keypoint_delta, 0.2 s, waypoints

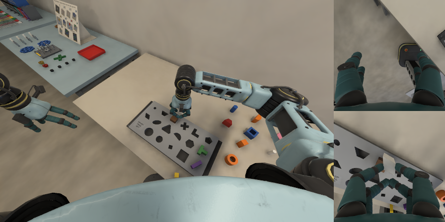R 65 474 298, 1 100 -1, 99 -1 -12, 19, tips 19 -17 130, 19 18 131, -19 6 127, -19 -6 127. L -435 396 201, 0 100 0, 99 0 13, 112, tips 19 66 131, 19 -66 131, -19 -66 131, -19 66 131. Base. Camera 561, 0 83 55, 100 0 0

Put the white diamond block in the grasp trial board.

R415503503512499500483499504t500510496i500483494m500496498r500504498 L500500500499500500499501500 B500500500
